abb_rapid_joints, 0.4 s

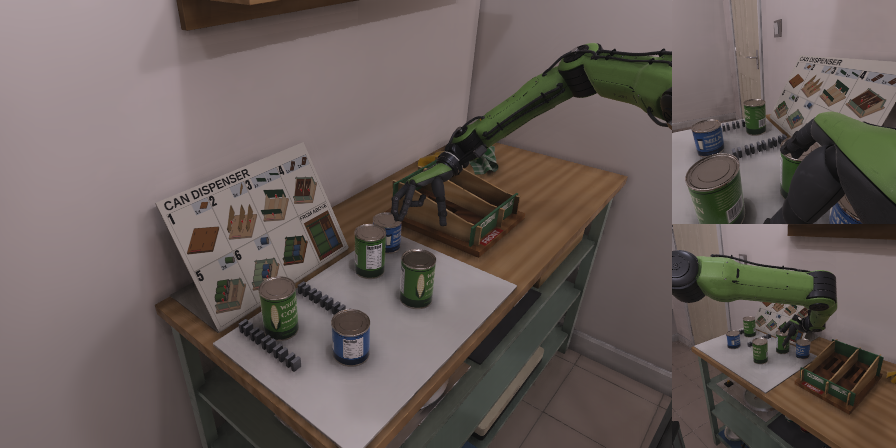R joints -38 85 84 31 109, 429 -453 951, 18 56 -81, 98 -5 18, 90, tips 15 -7 124, 23 97 127, 6 100 126, -10 40 66. Torso joints 756. Base. Camera 699 522 1541, -6 -85 -52, -100 9 -2
MoveAbsJ [-38.3,85.3,83.8,30.7,109.5], vmax, fine, tool0;
g_MoveTo 90.2;
Set_thumb [15.1,-6.7,124.5];
Set_index [23.4,96.8,127.0];
Set_middle [6.3,100.2,125.5];
Set_ring [-10.0,40.1,65.8];
Set_torso [755.9];
Set_base [0.0,0.0,0.0];

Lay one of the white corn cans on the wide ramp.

MoveAbsJ [-36.4,83.0,94.1,18.9,120.3], vmax, fine, tool0;
Set_thumb [15.3,-6.4,124.3];
Set_index [23.9,100.5,125.1];
Set_middle [6.3,100.4,125.5];
Set_ring [-10.0,40.1,65.9];
